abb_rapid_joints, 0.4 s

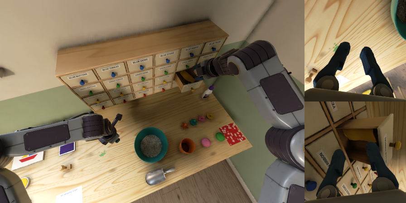R joints 120 23 69 51 64 -21 16, 596 -207 366, 55 20 -81, -76 -27 -59, 35. L joints 123 33 50 117 60 -15 -51, 348 189 161, 0 0 -100, -64 -77 0, 18. Torso joints 456. Base. Head 0 60. Camera 227 0 742, 50 0 -87, 0 -100 0
T_ROB_R: MoveAbsJ [120.5,22.9,69.4,51.3,64.0,-20.7,16.5], vmax, fine, tool0;
T_ROB_R: g_MoveTo 34.8;
T_ROB_L: MoveAbsJ [123.1,33.2,49.8,117.4,59.6,-15.1,-51.1], vmax, fine, tool0;
T_ROB_L: g_MoveTo 17.6;
Set_torso [455.5];
Set_base [0.0,0.0,0.0];
Set_head [-0.1,60.0];

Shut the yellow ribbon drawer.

T_ROB_R: MoveAbsJ [121.4,49.2,79.7,94.3,57.1,1.6,29.6], vmax, fine, tool0;
T_ROB_R: g_MoveTo 10.8;
T_ROB_L: MoveAbsJ [123.1,33.1,49.8,117.4,59.6,-15.1,-51.0], vmax, fine, tool0;
Set_base [-0.1,0.0,0.0];
Set_head [-0.2,60.0];
